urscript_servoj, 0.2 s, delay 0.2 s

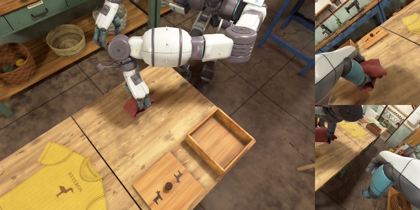R joints 151 72 -78 123 -103 94 -119, 681 -340 162, 0 0 -100, 98 -22 0, 60, tips 21 18 153, 30 98 155, 6 98 154. L joints 152 2 -100 68 80 -112 124, 884 -83 85, 1 1 -100, -40 -91 -2, 6, tips 23 -48 151, 29 -74 154, 6 -74 154. Torso joints 155. Camera 1263 168 855, -46 -19 -87, -45 89 4
servoj([2.6323, 1.2508, -1.3694, 2.1436, -1.7895, 1.6408, -2.0826]) # right
rq_move(126) # right
set_thumb([0.021, 0.018, 0.153]) # right
set_index([0.030, 0.098, 0.155]) # right
set_middle([0.006, 0.098, 0.154]) # right
servoj([2.6453, 0.0427, -1.7517, 1.1862, 1.4004, -1.9529, 2.1644]) # left
rq_move(243) # left
set_thumb([0.023, -0.048, 0.151]) # left
set_index([0.029, -0.074, 0.154]) # left
set_middle([0.006, -0.074, 0.154]) # left
set_torso([0.155])

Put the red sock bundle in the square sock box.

servoj([2.6331, 1.2500, -1.3690, 2.1441, -1.7893, 1.6418, -2.0817]) # right
rq_move(125) # right
set_thumb([0.021, 0.017, 0.153]) # right
servoj([2.6536, 0.0578, -1.7472, 1.2025, 1.3971, -1.9505, 2.1472]) # left
rq_move(255) # left
set_thumb([0.023, -0.059, 0.148]) # left
set_index([0.029, -0.065, 0.151]) # left
set_middle([0.006, -0.071, 0.152]) # left
